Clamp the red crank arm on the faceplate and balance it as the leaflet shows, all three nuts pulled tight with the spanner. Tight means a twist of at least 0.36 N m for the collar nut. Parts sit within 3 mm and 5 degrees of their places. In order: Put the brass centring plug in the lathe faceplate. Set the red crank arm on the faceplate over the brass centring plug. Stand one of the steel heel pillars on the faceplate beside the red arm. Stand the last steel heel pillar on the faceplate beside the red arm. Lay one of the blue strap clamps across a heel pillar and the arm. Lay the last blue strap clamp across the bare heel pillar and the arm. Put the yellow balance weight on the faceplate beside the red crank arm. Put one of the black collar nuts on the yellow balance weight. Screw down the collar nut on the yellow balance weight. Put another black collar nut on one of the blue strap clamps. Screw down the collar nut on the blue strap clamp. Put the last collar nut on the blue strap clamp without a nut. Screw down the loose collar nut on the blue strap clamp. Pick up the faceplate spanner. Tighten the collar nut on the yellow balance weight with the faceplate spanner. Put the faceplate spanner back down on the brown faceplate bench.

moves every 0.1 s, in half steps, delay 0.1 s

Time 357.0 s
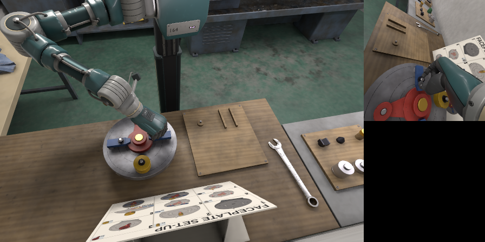C555 R478659346499600500594501467004t516533624i516561625m507544563r490542556l478541551e385592389

R503500503500572500500
R503498503500574500500
R503498503500580500500
R503500503498590501500e536506453
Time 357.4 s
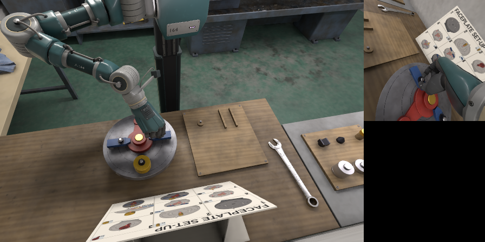C555 R478659346500600501565500424004t516533624i516561625m507545562r490543556l478542551e385593389

R503500503500600502500
R504498501500606502500
R502498500500610502500e590520422
R501500502500612502500
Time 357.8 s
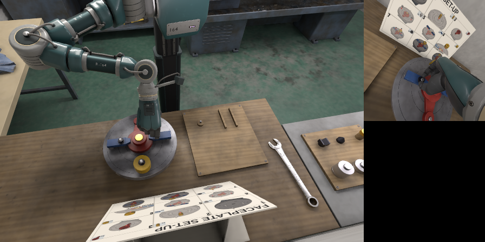C555 R478659346501600500488500401004t515533624i516561625m507545562r490543556l478542551e401597372

R501498502500592502500t502508498i501493498e582508447
R501496502501512504500t500502500i500498500
R501496502501432504500t501500500i500501500
R497496503501396502500t501499500i500502500e407476565
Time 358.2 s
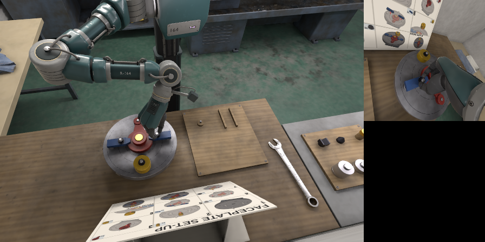C555 R479658346501600500449500414005t514533624i516561625m507545562r490543556l478542551e409597367

R497498505500388500500t500498500i500502500
R501500504500388500500t500498500i500503500
R501500502500394500500t500497500i500503500e432480572
R502498500500408500500
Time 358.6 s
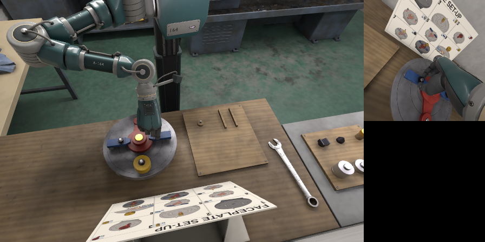C555 R478658347500600500526501403009t515530624i516564625m507545562r490543556l478542551e391594382

R502498500500420500500t500498500m500499505r500499502l500499501
R501500502500426498500t500498500i500501500m500498507r500498506l500498505
R500500502500428498500m500498507r500499505l500499504
R500500502500430498500m499500505r500499503l500500504
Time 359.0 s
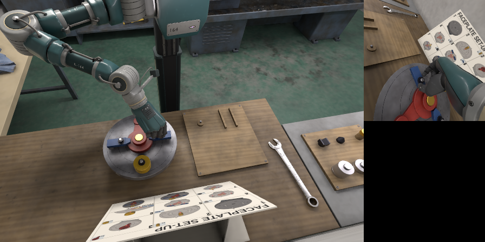C555 R478658346499600500582501443012t515527624i516566625m507543568r490541560l478540554e384591390

R502498500500430498500i499501500m499501504r500500502l501499504
R502498500500428500500m500501503r500500502l501499504
R501500502500424500500r500500502
R503500503500418500500m500500502r500500502
